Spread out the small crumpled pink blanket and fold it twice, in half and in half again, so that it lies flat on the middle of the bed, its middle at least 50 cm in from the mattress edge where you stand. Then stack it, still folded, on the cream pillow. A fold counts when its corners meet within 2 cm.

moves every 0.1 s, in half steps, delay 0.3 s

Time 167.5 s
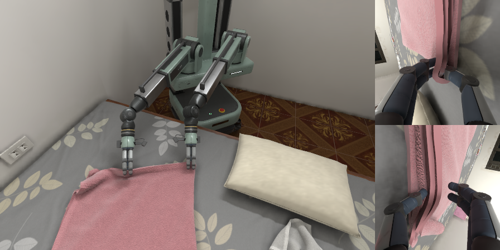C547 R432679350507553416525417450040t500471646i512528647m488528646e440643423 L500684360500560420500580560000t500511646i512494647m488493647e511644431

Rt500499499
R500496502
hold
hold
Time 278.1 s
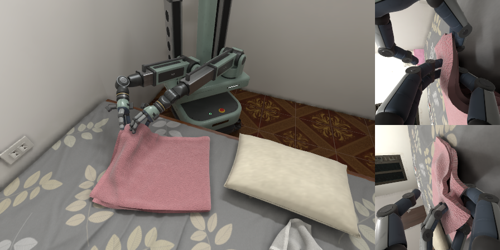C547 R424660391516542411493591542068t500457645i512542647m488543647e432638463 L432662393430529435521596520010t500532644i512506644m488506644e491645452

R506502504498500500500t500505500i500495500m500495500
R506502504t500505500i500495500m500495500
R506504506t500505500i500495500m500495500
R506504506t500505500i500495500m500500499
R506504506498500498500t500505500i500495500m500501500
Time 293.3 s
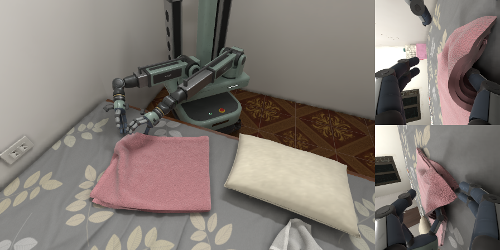C547 R412676407515548414492588547083t500449645i512550647m488549646e423648474 L432670391434523428516597517082t500558645i512459646m488458646e489656454

L502506502i500505500m500505500
L502506500i500505500m500505500
L502506500502500498500i500505500m500505500
L502506500i500505500m500505500
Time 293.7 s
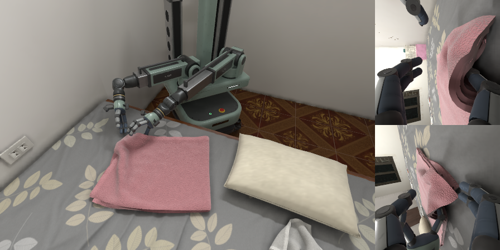C547 R412676407515548414492588547083t500449645i512550647m488549646e423648474 L432671392434523429516597517077t500558645i512464646m488463646e489656454

L502506502i500505500m500505500
L502506502500502500500i500505500m500505500
Li500505500m500505500
L502504500i500505500m500505500
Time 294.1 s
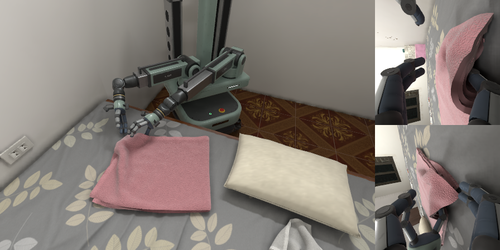C547 R412676407515548414492588547083t500449645i512550647m488549646e423648474 L433673392434524429517597517072t500558645i512469646m488468647e489657454

L502506500i500505500m500505500
L502506500i500505500m500505500
L502506500i500505500m500505500
L502504502502502500500i500505500m500505500
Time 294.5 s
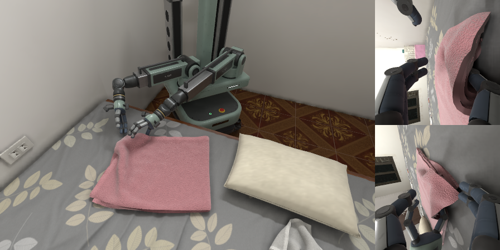C547 R412676407515548414492588547083t500449645i512550647m488549646e423648474 L433674392433524430517597517066t500558645i512475646m488474647e490658454

L502506502i500505500m500505500
L502504502i500505500m500505500
L502506500i500505500m500505500
L502504500i500505500m500505500
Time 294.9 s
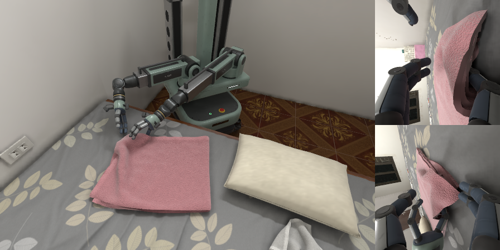C547 R412676407515548414492588547083t500449645i512550647m488549646e423648474 L433675392433524430517597517061t500557645i512480646m488479647e490659454

L502504500i500505500m500505500
L502504500500500498500i500505500m500505500
Li500505500m500505500
Li500505500m500505500
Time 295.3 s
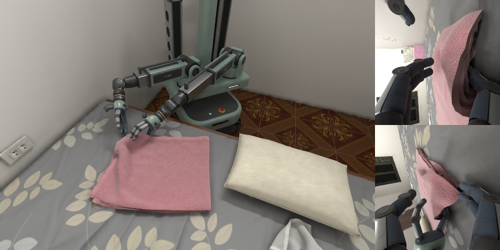C547 R412676407515548414492588547083t500449645i512550647m488549646e423648474 L433677392433525430517597518054t500557645i512487647m488485647e490660454

Li500505500m500505500
L502492500i500505500m500505500
L502484500i500505500m500505500
L502472500500502500500i500505500m500505500
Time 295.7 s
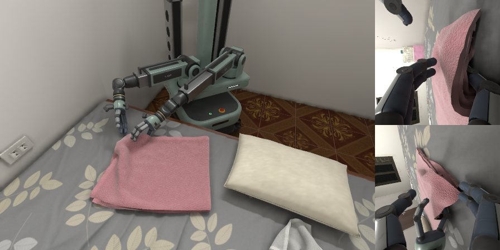C547 R412676407515548414492588547083t500449645i512550647m488549646e423648474 L433677392433525430518597518047t500555646i512491647m488490647e490660454

L502464500500504502500i500505500m500505500
L502462500t500489500i500503499m500503499
L504462500500504500500t500479499i500508495m500508495
L504460500500504500500t500490500i500501500m500502500
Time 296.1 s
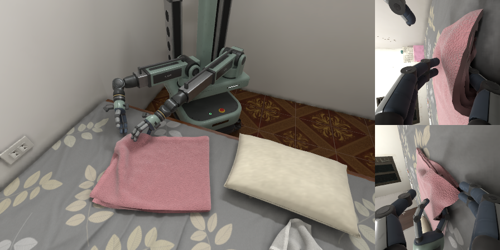C547 R412676407515548414492588547083t500449645i512550647m488549646e423648474 L433675392432526431518597518043t500557645i512497647m488496647e490657454

L504460500500504500500t500494500
L502466500500504500500t500495500
L502472500500506500500t500495500
Lt500495500
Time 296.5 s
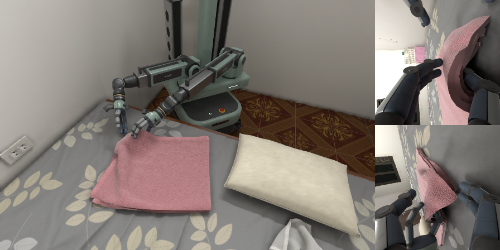C547 R412676407515548414492588547083t500449645i512550647m488549646e423648474 L433668392431525433518597518024t500543645i512502645m488501645e492652453

Lt500495500
L500496502t500495500
Lt500495500
Lt500495500
